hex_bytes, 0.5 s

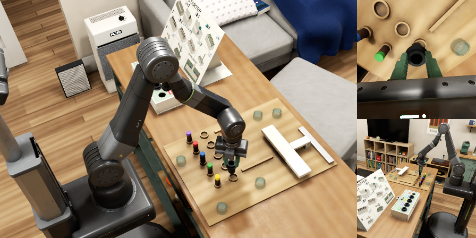R 85 1330 942, 1 100 0, 97 -1 -26, 31. Base. Camera 1432, -6 75 66, 100 8 0

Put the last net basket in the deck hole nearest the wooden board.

B783FF6E1800800800CE6800800800
